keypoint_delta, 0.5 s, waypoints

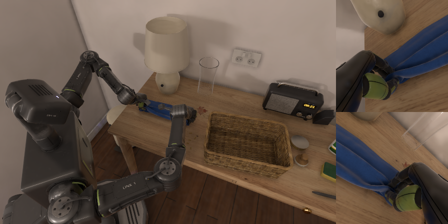R 70 834 703, 2 100 4, 41 -5 91, 0, tips 20 48 121, 21 63 127, 3 53 124, -12 50 122, -27 52 109. L -163 835 803, 1 100 4, -34 5 -94, 0, tips 21 -49 120, 20 -63 127, 5 -54 124, -13 -51 122, -28 -53 109. Camera 863, -2 73 68, 100 3 0

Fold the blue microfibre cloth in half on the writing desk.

R492501479511500527511495526t501529482i498470487m501491495r500500500l500500500 L491502480510499525510495525t500473484i499528488m500508496l500500500
